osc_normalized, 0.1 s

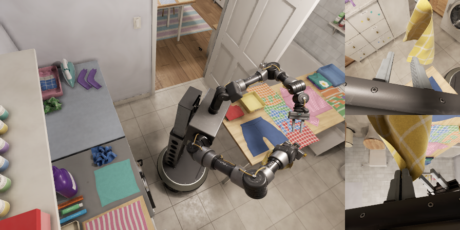R 591 37 1216, 43 70 -57, -89 42 -17, 2. L 588 184 1207, 37 -69 -62, -92 -18 -35, 32. Base. Camera 77 -801 2238, -19 53 -83, 88 47 9

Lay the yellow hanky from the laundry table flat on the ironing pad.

[0.000, -0.004, 0.001, -0.026, -0.035, 0.042, 0.95, -0.003, 0.011, 0.000, -0.020, 0.004, -0.001, 0.41, 0.000, 0.000, 0.000]
